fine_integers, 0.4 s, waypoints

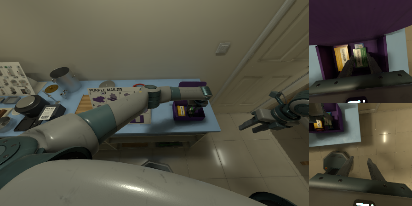R 436 -432 238, 7 0 -100, -1 -100 0, 56. L 627 -185 47, 16 4 -99, 19 -98 -1, 48. Base. Head 12 54. Camera 128 11 766, 57 12 -81, 21 -98 0
43557,-43205,23842,-31383,178,-1057,5620,62709,-18459,4686,-30934,-3032,-2617,4823,0,0,0,2088,9413

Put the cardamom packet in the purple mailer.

43533,-43175,23864,-31396,177,-1060,5620,62687,-18461,3183,-30928,-3021,-2630,6323,-1,9,1,2063,9401
